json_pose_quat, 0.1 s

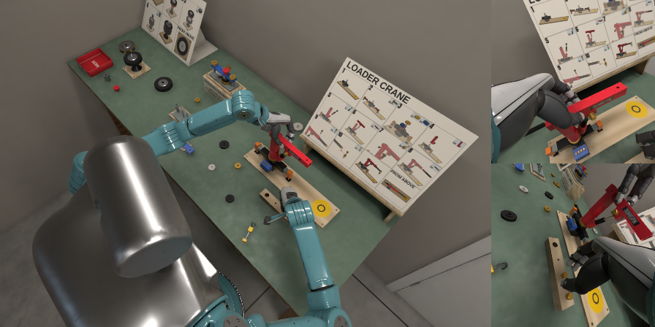R 463 -55 67, 0 0 -100, 70 71 0, 26, tips 15 26 124, 24 67 126, 7 67 125. L 582 78 202, -4 -42 -91, -100 2 3, 16, tips 15 -31 124, 24 -61 126, 7 -61 125. Base. Camera 78 -275 1043, 35 39 -85, 74 -68 0
{"right": {"position": [0.463, -0.055, 0.067], "rotation": [0.000, -0.381, -0.925, 0.000], "gripper": 0.026, "thumb": [0.015, 0.026, 0.124], "index": [0.024, 0.067, 0.126], "middle": [0.007, 0.067, 0.125]}, "left": {"position": [0.582, 0.078, 0.202], "rotation": [0.166, 0.687, -0.693, 0.140], "gripper": 0.016, "thumb": [0.015, -0.031, 0.124], "index": [0.024, -0.061, 0.126], "middle": [0.007, -0.061, 0.125]}, "base": [0.000, 0.000, 0.000]}

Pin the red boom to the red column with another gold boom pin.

{"right": {"position": [0.463, -0.055, 0.052], "middle": [0.006, 0.067, 0.126]}, "left": {"gripper": 0.001, "thumb": [0.016, -0.045, 0.120], "index": [0.023, -0.054, 0.123], "middle": [0.006, -0.054, 0.123]}}
